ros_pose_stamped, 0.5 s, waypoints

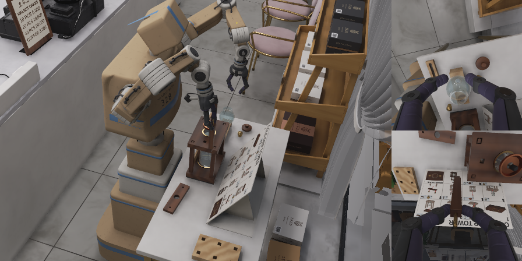R 331 -162 375, 27 -1 -96, 0 100 -1, 11, tips 0 -15 144, 0 12 144. L 321 349 191, 0 0 -100, 98 -18 0, 26, tips 0 22 146, 0 -21 146. Base. Camera 611 -1435 1483, -20 72 -66, 95 31 5
right_pose: {position: {x: 0.3311, y: -0.1620, z: 0.3750}, orientation: {x: 0.001, y: 0.991, z: -0.005, w: 0.134}}
right_gripper: {position: 0.0110}
right_thumb: {thumb_x: 0.0000, thumb_y: -0.0152, thumb_z: 0.1444}
right_index: {index_x: 0.0000, index_y: 0.0123, index_z: 0.1444}
left_pose: {position: {x: 0.3211, y: 0.3490, z: 0.1906}, orientation: {x: 0.767, y: 0.642, z: 0.000, w: 0.002}}
left_gripper: {position: 0.0264}
left_thumb: {thumb_x: 0.0000, thumb_y: 0.0217, thumb_z: 0.1456}
left_index: {index_x: 0.0000, index_y: -0.0213, index_z: 0.1464}
base: {forward: 0.0000, left: 0.0000, turn_left: 0.000}

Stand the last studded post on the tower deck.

right_pose: {position: {x: 0.2883, y: -0.0890, z: 0.3641}, orientation: {x: 0.001, y: 0.992, z: -0.001, w: 0.129}}
right_gripper: {position: 0.0000}
right_thumb: {thumb_x: 0.0000, thumb_y: 0.0128, thumb_z: 0.1288}
right_index: {index_x: 0.0000, index_y: -0.0266, index_z: 0.1186}
left_pose: {position: {x: 0.3210, y: 0.3496, z: 0.1903}, orientation: {x: 0.767, y: 0.642, z: 0.000, w: 0.003}}
left_gripper: {position: 0.0266}
left_index: {index_x: 0.0000, index_y: -0.0213, index_z: 0.1456}
base: {forward: 0.0001, left: -0.0002, turn_left: 0.000}
